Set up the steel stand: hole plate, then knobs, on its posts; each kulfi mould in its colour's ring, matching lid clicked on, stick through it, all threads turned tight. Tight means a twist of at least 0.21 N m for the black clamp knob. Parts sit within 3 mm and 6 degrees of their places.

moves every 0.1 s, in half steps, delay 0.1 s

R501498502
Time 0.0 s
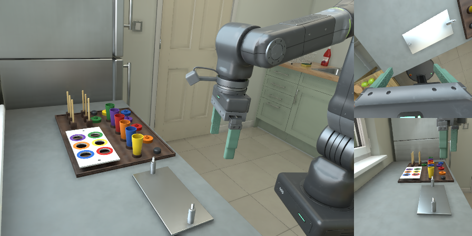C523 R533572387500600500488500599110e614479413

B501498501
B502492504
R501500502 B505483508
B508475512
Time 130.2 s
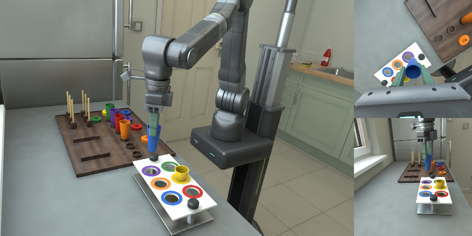C523 R493585418500600501504499600040e548486480

R547492407499494498500
R544496411500494500500
R541502420500494500500
R534510436
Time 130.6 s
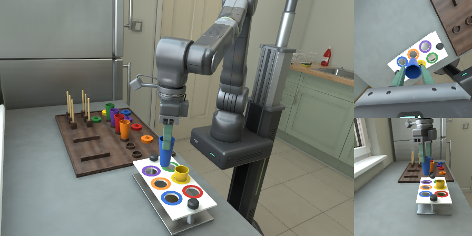C523 R503584398500600501499499600040e549491468

R524518455497498499500
R513518476
R507514491
R502508499
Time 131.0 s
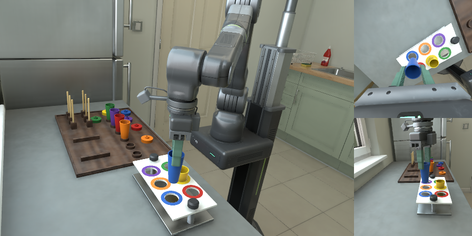C523 R507588388500600500498500600040e550494463

hold
hold
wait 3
R500498504
hold
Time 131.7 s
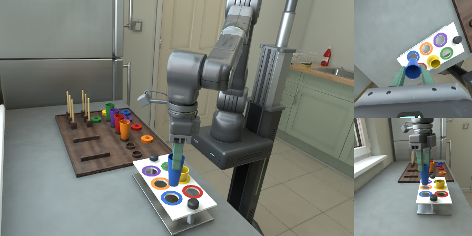C523 R507589388500600500498500600040e550494463

R500498504
hold
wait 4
R500508504
R500522504
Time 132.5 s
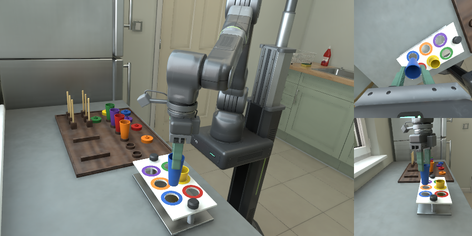C523 R507589389500600500498500600040e549494463

R501544502
R501562502
R502568503
R502562503
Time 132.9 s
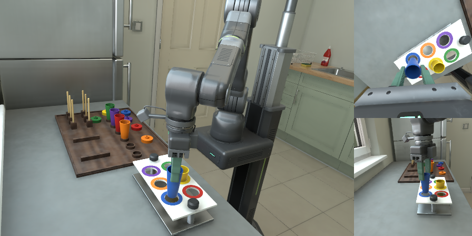C523 R507602389500600500498500600040e548497458

R502552503
R499540503
R499528503
R501514502
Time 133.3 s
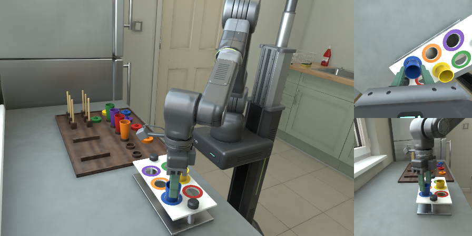C523 R507611389500600500498500600040e547500455

R502504503
R502500503500500500516
R499500503
hold
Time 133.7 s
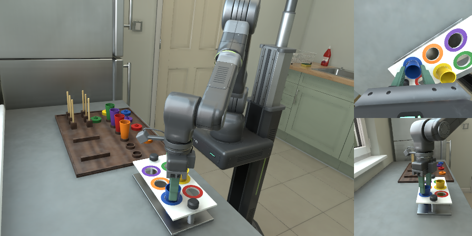C523 R507612389500600500498500600040e547501454

hold
hold
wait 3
R501488502
R500474504
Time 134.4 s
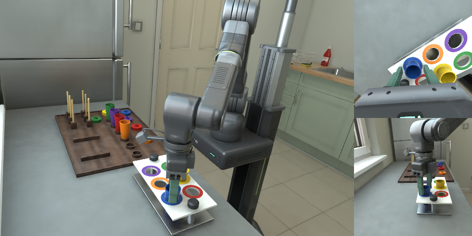C523 R507612389500600500498500600056e547500454

R497454511
R490442522
R478444548500502500500
R465456574500504500500
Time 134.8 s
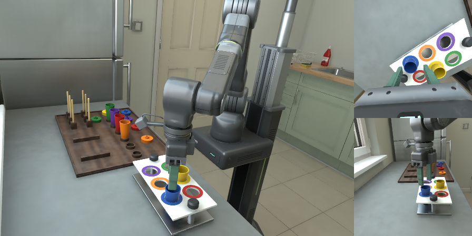C523 R505601394500600500498500600056e547495462

R457470591500504500500
R454482595500504500500
R454490598500506500500
R454494598
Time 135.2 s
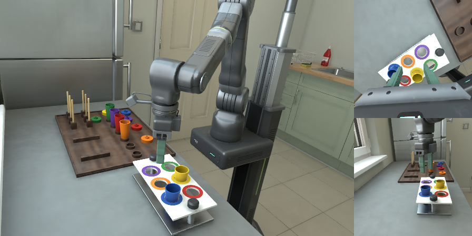C523 R495597414500600499502501600056e545489474

R454496598503504501500
R454496598503506501500
R454496598500506500500
R454496598500504500500
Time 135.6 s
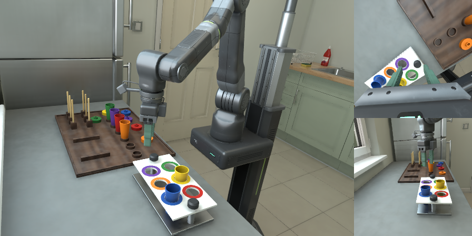C523 R483596437500600499506501600056e542485485

R454496598501504502500
R454496598501506502500
R454496598
R453498596500504500500
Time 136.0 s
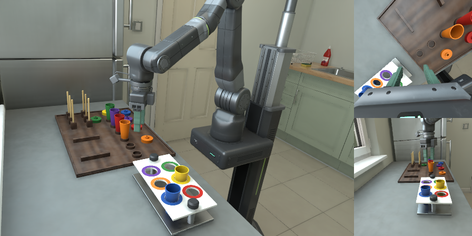C523 R474596455500600499509501600056e540483493

R453498596502506499500
R454498595503506501500
R457502591501504502500
R460508582501504502500
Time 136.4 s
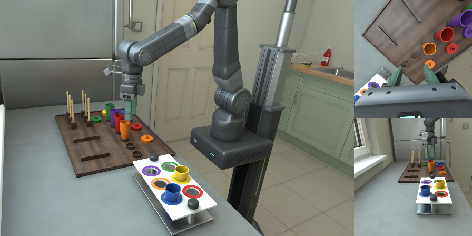C523 R464596476500600499513501599056e536483500

R467516566
R478520548501502502500
R489520528
R496516512
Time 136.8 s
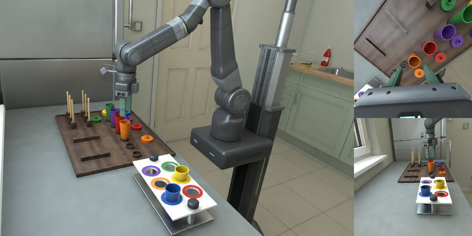C523 R459600487500600499514501599056e531484502

R499510503
hold
hold
hold
hold
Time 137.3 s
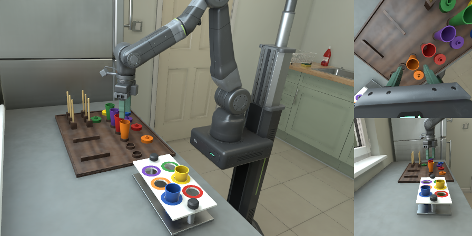C523 R459601487500600500514500599056e530485502

hold
R503500498
hold
hold
hold
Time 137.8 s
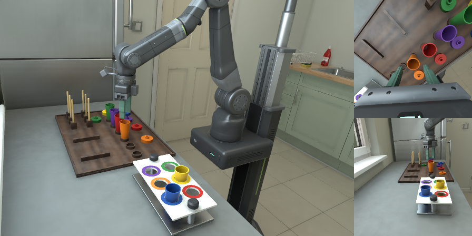C523 R459601487500600500514500599056e530485501

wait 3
R501506502
R501516502
R503530501
R503538501
R501536502
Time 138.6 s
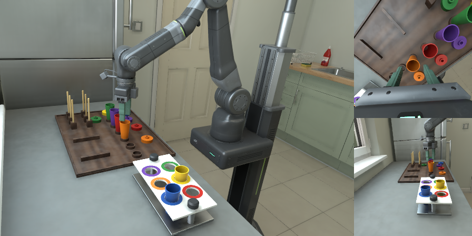C523 R459606487500600500514500599056e526487500

R501530502
R501520502
R502512499
hold
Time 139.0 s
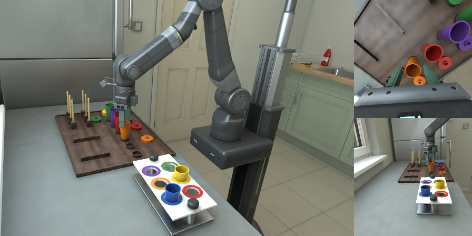C523 R458612487500600500514500599056e523488498

hold
R501498502500502500460
R501498502500502500460
R503498501500500500460
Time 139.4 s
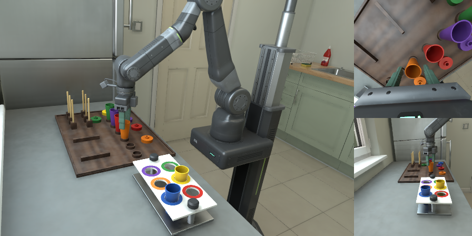C523 R458613487500600500515500599056e523488498

R503498501500500500460
R503498501500500500490
R501498502500500500490
R503498501500500500490
hold
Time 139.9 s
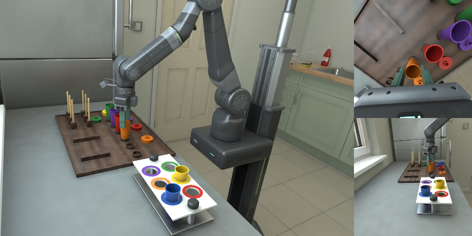C523 R459612487500600500515500599040e523488498

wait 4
R503488501
R502474499
R502452499
R505436492
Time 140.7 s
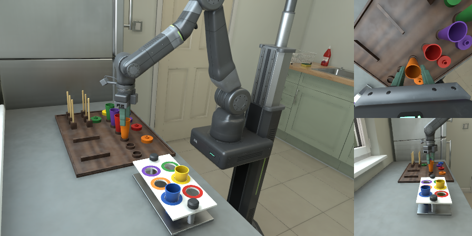C523 R459607487500600500515500599040e526487500

R517426469
R530428445
R539440425
R543456416
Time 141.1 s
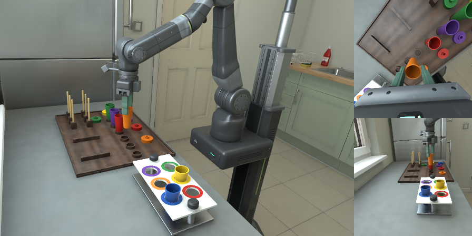C523 R464592476500600500515500599040e537482500

R546470410
R547478407
R546482405
R548486406
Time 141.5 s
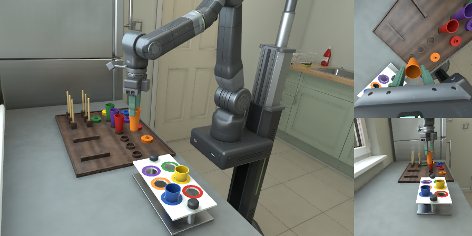C523 R474587456500600501515499599040e543482496

R548490406
R548490406
R546492405
R546492405
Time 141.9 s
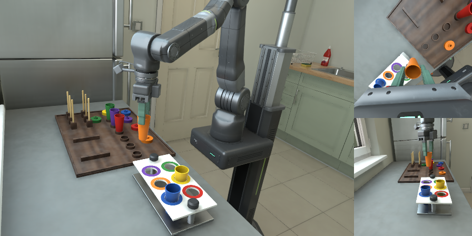C523 R485585432500600501515499599040e545483489

R548490406
R548490408
R544496411
R540502418
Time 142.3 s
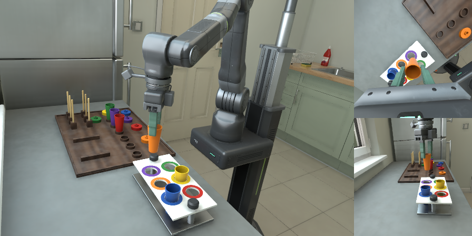C523 R494584415500600501515499599040e547486479

R533510434
R526518454
R515520475
R507514491
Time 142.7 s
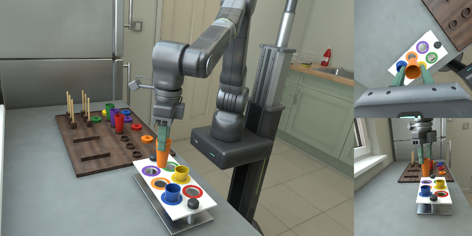C523 R499588403500600500515500599040e548489472

R501508502
hold
hold
R501498502
hold
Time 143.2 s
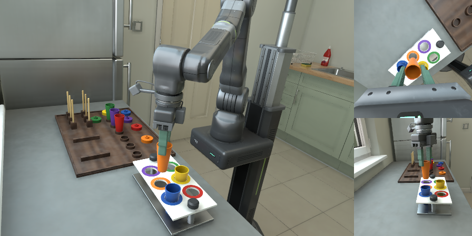C523 R499588403500600500515500599040e547490471

hold
R500498504
R499498505
hold
hold
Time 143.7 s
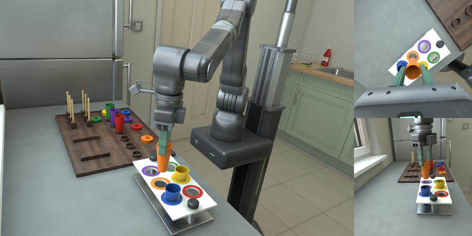C523 R499588403500600500515500599040e547490471

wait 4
R502508503
R502522503
R501546502
R500562500
